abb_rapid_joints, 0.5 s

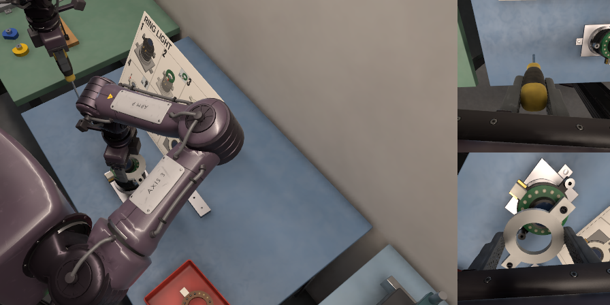R joints 109 3 -105 112 -70 12 -104, 332 49 1018, 0 -1 -100, 85 53 0, 80. L joints 165 56 -147 122 -83 35 118, 384 310 1180, 0 0 -100, -35 -94 0, 28. Torso joints 799. Base. Camera 73 -474 1937, 43 32 -85, 64 -77 4
T_ROB_R: MoveAbsJ [108.8,3.5,-105.2,111.6,-70.4,12.5,-104.1], vmax, fine, tool0;
T_ROB_R: g_MoveTo 80.3;
T_ROB_L: MoveAbsJ [165.3,55.8,-146.7,121.7,-83.2,35.4,117.6], vmax, fine, tool0;
T_ROB_L: g_MoveTo 28.4;
Set_torso [798.8];
Set_base [0.0,0.0,0.0];

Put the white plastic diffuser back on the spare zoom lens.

T_ROB_R: MoveAbsJ [107.5,-2.4,-105.4,105.2,-70.0,12.7,-104.4], vmax, fine, tool0;
T_ROB_R: g_MoveTo 75.9;
T_ROB_L: MoveAbsJ [165.3,55.7,-146.6,121.7,-83.2,35.5,117.8], vmax, fine, tool0;
T_ROB_L: g_MoveTo 0.0;
Set_base [0.0,-0.1,0.0];
